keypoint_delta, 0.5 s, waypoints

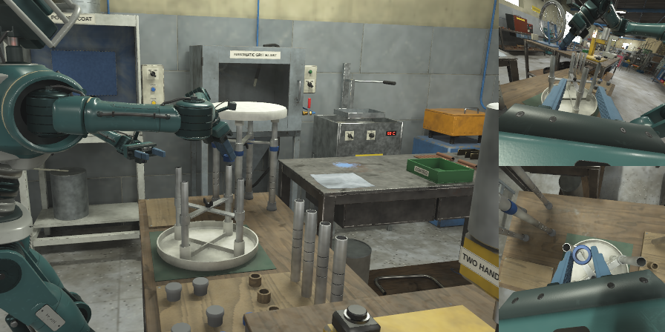R -60 315 1367, 42 85 32, 60 0 -80, 34. L -323 357 1513, 68 0 -73, -73 0 -68, 56. Base. Camera 607, 1 25 97, 100 -2 0

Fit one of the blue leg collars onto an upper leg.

R496520544520499475480499528 L500500500 B500500500
